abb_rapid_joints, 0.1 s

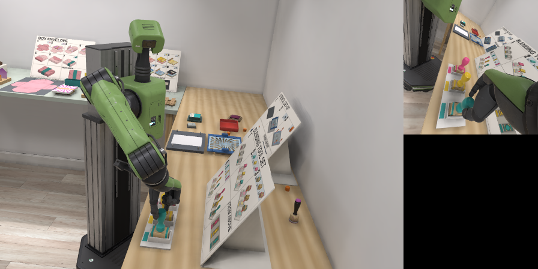R joints -43 138 69 79 58, 494 -388 100, 1 -4 -100, -9 99 -4, 20, tips 16 23 124, 15 70 125, 7 44 72, -10 41 64. Torso joints 513. Base. Camera 990 -1017 675, -49 78 -39, 82 56 10
MoveAbsJ [-42.9,138.2,69.0,79.1,58.2], vmax, fine, tool0;
g_MoveTo 19.6;
Set_thumb [15.8,22.5,124.2];
Set_index [15.5,69.8,125.4];
Set_middle [6.8,44.4,71.7];
Set_ring [-9.9,41.2,64.1];
Set_torso [513.5];
Set_base [0.0,0.0,0.0];

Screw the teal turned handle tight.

g_MoveTo 13.6;
Set_thumb [-1.1,28.2,124.1];
Set_index [31.4,63.7,125.4];
Set_middle [6.8,44.4,70.9];
Set_ring [-9.9,41.2,64.2];
